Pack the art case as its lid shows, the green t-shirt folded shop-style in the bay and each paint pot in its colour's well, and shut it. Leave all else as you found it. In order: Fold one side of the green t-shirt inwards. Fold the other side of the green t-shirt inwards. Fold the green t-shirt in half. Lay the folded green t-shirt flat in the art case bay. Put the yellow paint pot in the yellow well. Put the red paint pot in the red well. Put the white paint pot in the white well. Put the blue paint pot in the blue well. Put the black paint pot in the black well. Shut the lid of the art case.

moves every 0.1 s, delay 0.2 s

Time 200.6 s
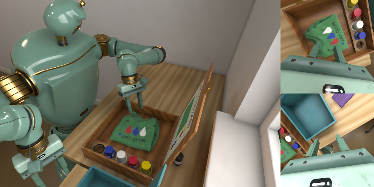C539 R439629310517597484429500430056e360586302 L498633394518594472416500445044e524602471

L517497534502492501503
L517497535502492501500
L518497536502493501500e496500538
L518497536502493501500
L518498535502493501500
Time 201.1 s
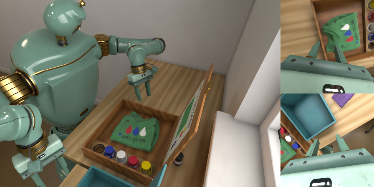C539 R438629310517597484429500430056e360586302 L508632415519596478426500433047e524600491

L517497535502493501500
L517498535502492502505
L517498535501492501500
L516498535501493501500
L515499534502493501500
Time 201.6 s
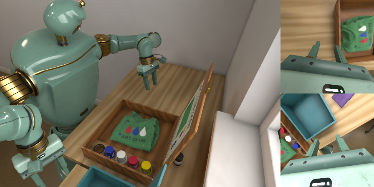C539 R439629310516597484429500430056e360586302 L518630434520596483436499423052e517599512

L515499531502493501500
L509499519
hold
L500500501500500500503
hold
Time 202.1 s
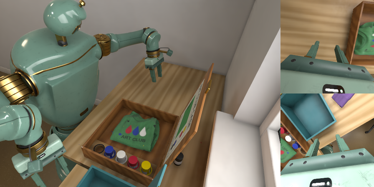C539 R439629311516597484429500430056e360586302 L523630446520597486442500418052e511598523

L499500501500499500495
L499499500
hold
hold
hold
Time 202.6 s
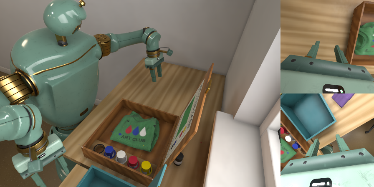C539 R439629310516597484429500430056e360586302 L523630446520597486443500418050e511598523

L500500500
L501500499499498500500
L503499496496493500500
L506499493493488501500
L509498490490483501500
L513497487487479501500
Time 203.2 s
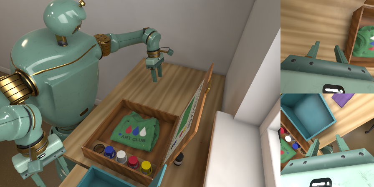C539 R438629310516597484429500430056e360586302 L525630444520596483452495413050e511599523

L517496483483475502500e498498503
L520494481480472503500
L525490480476469503500
L530487478473468503500e496500505
L533483478469468504500
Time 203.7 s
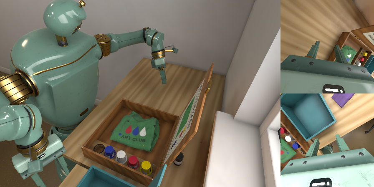C539 R439629310516597484429500430056e360586302 L535627435529589464499463407050e510599524

L536478479466469504500e496499505
L539473480463471505500
L539467482460473505500e497500505
L537462486459477505500
L532459489458484505500e495500506
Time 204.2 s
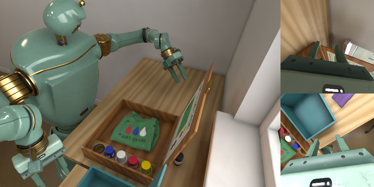C539 R439629310516597484429500430056e360586302 L557613423552555435548418469050e509599526

L527458491458490506500
L519458495459496506500e495500506
L511462497462501507500e495499506
L502465498466507507500e495500506
L493471499470513508500
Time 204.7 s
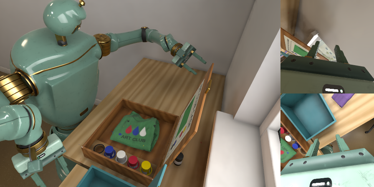C539 R439629310516597484429500430056e360586302 L568591419556507417560428535050e507599528

L487480500476517509500
L483488501482520511500e496498505
L479494503486522512500
L475504503492523514500e497501503
L475508505497522514500
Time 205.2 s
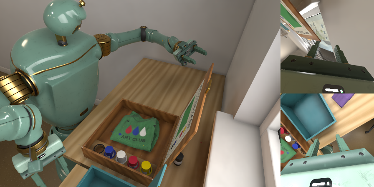C539 R439629310516597484429500430056e360586302 L560584419527483405585457531050e505599531

L475514506501521515500
L478517507504519515500e498502502
L480518508506517514500
L483518509507514513500
L485516509507512512500
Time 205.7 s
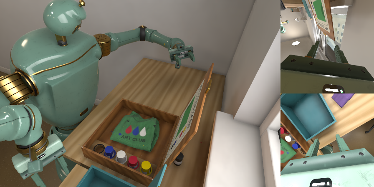C539 R439629310516597484429500430056e360586302 L549592422498490401598481500050e503599532

L488514508507510510500
L491511506506507508500
L494507504504504505500
L496503502502502503500
L498501501
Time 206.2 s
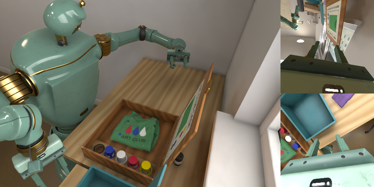C539 R439629310516597484429500430056e360586302 L543599426483500401599499483050e503599533

hold
hold
L509497490500502501503
L519495480501505503500
L523495476502505504495
L522495477502504505500
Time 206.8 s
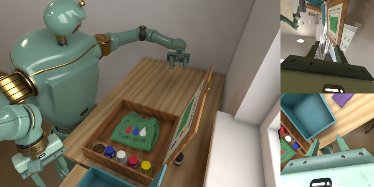C539 R438629311516597483429500430056e360586302 L547598422479500402598502479053e508600527

L520495479501504504500
L519496479501505504500
L517496479501505504500
L514496480501504504500
L511496481501504504500
